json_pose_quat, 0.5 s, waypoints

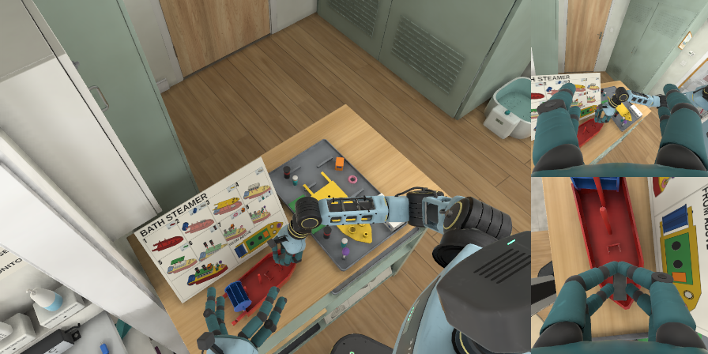R 466 -165 82, 22 33 -92, 83 -56 0, 0, tips 19 -6 128, 19 3 127, -19 15 131, -19 -14 131. L 416 73 493, 25 -95 -18, -87 -30 38, 112, tips 19 66 131, 19 -66 131, -19 -66 131, -19 66 131. Base. Camera 254 215 1241, 28 -45 -85, -89 -45 -6
{"right": {"position": [0.466, -0.165, 0.082], "rotation": [0.098, -0.865, -0.458, -0.180], "gripper": 0.000, "thumb": [0.019, -0.006, 0.128], "index": [0.019, 0.003, 0.127], "middle": [-0.019, 0.015, 0.131], "ring": [-0.019, -0.014, 0.131]}, "left": {"position": [0.416, 0.073, 0.493], "rotation": [0.483, 0.689, -0.340, 0.420], "gripper": 0.112, "thumb": [0.019, 0.066, 0.131], "index": [0.019, -0.066, 0.131], "middle": [-0.019, -0.066, 0.131], "ring": [-0.019, 0.066, 0.131]}, "base": [0.000, 0.000, 0.000]}

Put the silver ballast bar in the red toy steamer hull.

{"right": {"position": [0.484, -0.120, 0.057], "rotation": [0.117, -0.810, -0.549, -0.170], "thumb": [0.019, 0.015, 0.114], "index": [0.019, -0.028, 0.101], "middle": [-0.019, -0.028, 0.098], "ring": [-0.019, 0.029, 0.098]}, "left": {"position": [0.415, 0.073, 0.493]}}
